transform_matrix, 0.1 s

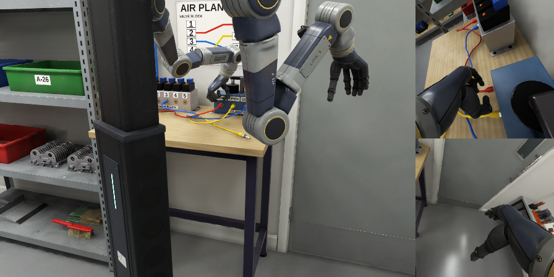R 417 -267 1071, 0 0 -100, 100 0 0, 96, tips 15 -12 123, 21 106 124, 4 106 125, -13 107 122, -28 104 102. L 569 388 911, 27 -7 -96, 66 -72 24, 15, tips 16 -26 106, 17 -68 108, 7 -44 68, -10 -41 58, -22 -40 53. Base. Camera -486 -710 1276, 62 70 -34, 75 -67 -1
right matrix: 0.000 1.000 -0.002 0.417 1.000 0.000 -0.001 -0.267 -0.001 -0.002 -1.000 1.071; gripper: 0.096; thumb: 0.015 -0.012 0.123; index: 0.021 0.106 0.124; middle: 0.004 0.106 0.125; ring: -0.013 0.107 0.122; little: -0.028 0.104 0.102
left matrix: 0.704 0.656 0.273 0.569 0.694 -0.716 -0.068 0.388 0.150 0.237 -0.960 0.911; gripper: 0.015; thumb: 0.016 -0.026 0.106; index: 0.017 -0.068 0.108; middle: 0.007 -0.044 0.068; ring: -0.010 -0.041 0.058; little: -0.022 -0.040 0.053
base: 0.000 0.000 0.000

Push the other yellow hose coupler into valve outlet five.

right matrix: 0.000 1.000 -0.003 0.417 1.000 0.000 -0.002 -0.267 -0.002 -0.003 -1.000 1.071
left matrix: 0.788 0.556 0.265 0.553 0.593 -0.800 -0.086 0.378 0.164 0.225 -0.960 0.927; thumb: 0.017 -0.026 0.106; index: 0.017 -0.068 0.107; middle: 0.006 -0.044 0.073; ring: -0.010 -0.040 0.062; little: -0.021 -0.039 0.057
